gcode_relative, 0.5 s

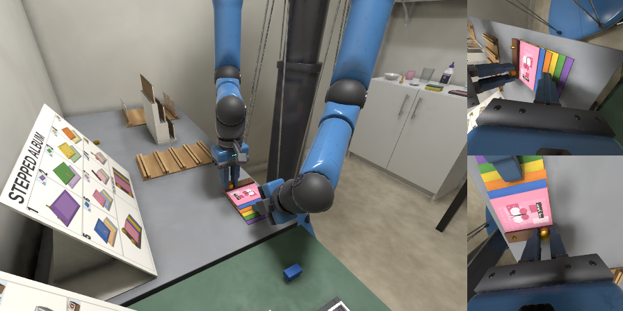R 381 -15 41, 0 -1 -100, 87 -50 0, 21. L 409 96 22, -34 -61 -71, 36 62 -70, 0. Base. Camera 858 277 458, -75 -44 -50, -52 86 2

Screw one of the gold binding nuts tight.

T1 G91 G1 X-0.4 Y0.0 Z-0.1 A0.0 B0.0 C-12.7 S36.5
